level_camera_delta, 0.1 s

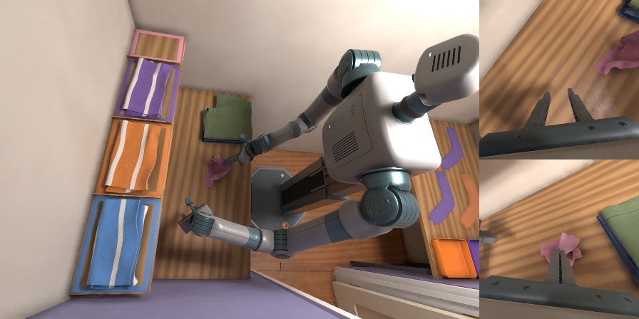R 119 1089 386, -58 81 -11, 36 38 85, 2. L -41 1093 134, -22 94 27, 77 0 63, 46. Base. Camera 1202, 16 92 35, 98 -17 0

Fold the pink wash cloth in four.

R511509500484506492498 L500500500 B500500500
